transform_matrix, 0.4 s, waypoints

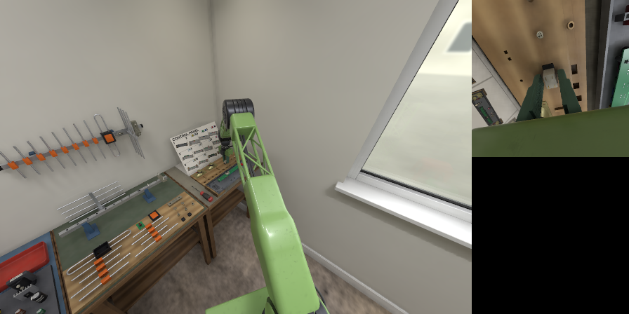R 1035 -43 8, 0 0 -100, -84 -55 0, 27. Base. Camera 25 170 760, 79 -23 -56, -28 -96 0
matrix: 0.550 -0.835 0.002 1.035 -0.835 -0.550 -0.001 -0.043 0.002 -0.001 -1.000 0.008; gripper: 0.027
base: 0.000 0.000 0.000

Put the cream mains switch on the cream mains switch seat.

matrix: 0.550 -0.835 0.000 1.034 -0.835 -0.550 -0.001 -0.042 0.001 0.000 -1.000 0.005; gripper: 0.000
